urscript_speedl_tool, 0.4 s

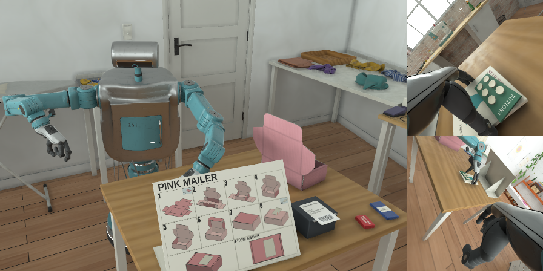R -546 661 1255, 0 100 0, 84 0 -54, 38, tips 16 10 114, 15 82 114, 6 44 74. L -64 778 1146, -2 100 -1, 90 2 45, 96, tips 15 17 121, 21 -108 123, 4 -108 124. Base. Camera 801, 1 41 91, 100 -1 0

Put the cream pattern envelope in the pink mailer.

speedl(in_tool([0.000, 0.000, 0.000, 0.00, 0.00, 0.00]), a=5) # right
rq_move(155) # right
set_thumb([0.000, 0.000, 0.000]) # right
set_index([0.000, 0.000, 0.000]) # right
set_middle([0.000, 0.000, 0.000]) # right
speedl(in_tool([0.000, 0.000, -0.019, 0.00, 0.00, 0.00]), a=5) # left
rq_move(0) # left
set_thumb([0.000, 0.000, 0.000]) # left
set_index([0.000, 0.000, 0.000]) # left
set_middle([0.000, 0.000, 0.000]) # left
set_base([0.000, 0.000, 0.000])
